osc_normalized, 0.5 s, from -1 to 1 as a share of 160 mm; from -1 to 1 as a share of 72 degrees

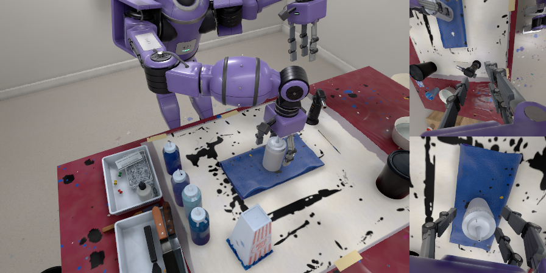R 684 67 85, 0 0 -100, -100 0 0, 97. L 482 290 261, 26 7 -96, -96 -13 -27, 44. Camera 1089 -334 708, -64 26 -72, 40 92 -3

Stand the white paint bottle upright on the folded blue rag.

[-0.106, -0.066, 0.595, 0.002, 0.000, 0.026, -0.51, 0.000, 0.000, 0.000, 0.000, 0.000, 0.000, 0.31]
